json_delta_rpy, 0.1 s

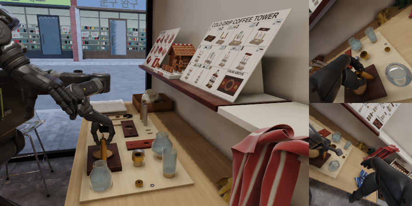R 361 -243 1095, 0 0 -100, 99 17 0, 96, tips 15 -12 123, 21 106 124, 4 106 125, -13 107 122, -28 104 102. L 435 -14 902, 0 -2 -100, -91 -42 1, 20, tips 14 -28 125, 24 -62 126, 6 -64 126, -10 -40 66, -21 -39 59. Base. Camera 642 -770 1281, 0 96 -27, 100 1 2

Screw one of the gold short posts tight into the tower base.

{"left": {"position": {"x": 0.6, "y": 0.1, "z": -0.7}, "rotation": {"roll": 0.0, "pitch": -0.3, "yaw": 3.8}, "grip": 0.05, "thumb": {"thumb_x": 0.7, "thumb_y": -4.8, "thumb_z": -1.7}, "index": {"index_x": -0.8, "index_y": 2.2, "index_z": -0.8}, "middle": {"middle_x": 0.1, "middle_y": 1.7, "middle_z": -1.4}, "ring": {"ring_x": 0.0, "ring_y": 0.1, "ring_z": -1.2}}}
